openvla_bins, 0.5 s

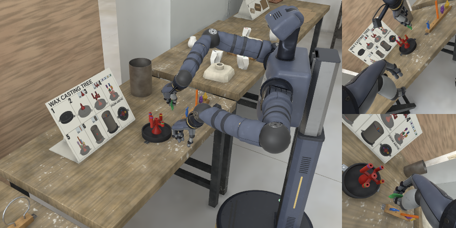R 5 -54 1818, 20 65 73, -77 -36 53, 4, tips 15 36 124, 24 54 126, 7 55 125, -10 42 56, -22 42 51. L 57 112 1548, -1 84 54, 66 41 -63, 30, tips 15 -24 124, 24 -69 126, 6 -70 125, -10 -41 66, -21 -39 60. Base. Camera 1887, 0 -84 -54

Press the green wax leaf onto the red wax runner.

95 156 94 130 134 133 0 129 128 128 128 128 128 128 128 128 128 129 128 128 128 128 128 128 128 128 128 128 81 128 128 128 128 128 128 128 128 128 128 128 128 128 128 128 128 128 128
